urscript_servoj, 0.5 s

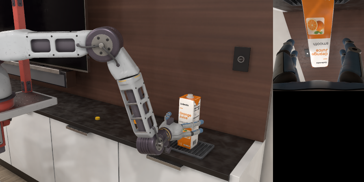R joints -32 81 82 -59 -81 -75, 775 554 135, 0 100 0, -100 0 0, 126, tips 19 -74 147, 18 74 147, -18 74 147, -18 -74 147. Torso joints 402. Base. Camera 1263 -428 572, -58 77 -27, 80 60 0
servoj([-0.5538, 1.4100, 1.4287, -1.0336, -1.4141, -1.3070])
rq_move(0)
set_thumb([0.019, -0.074, 0.147])
set_index([0.018, 0.074, 0.147])
set_middle([-0.018, 0.074, 0.147])
set_ring([-0.018, -0.074, 0.147])
set_torso([0.402])
set_base([0.000, 0.000, 0.0000])

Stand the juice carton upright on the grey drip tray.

servoj([-0.4517, 1.3229, 1.5917, -1.1276, -1.4749, -1.3616])
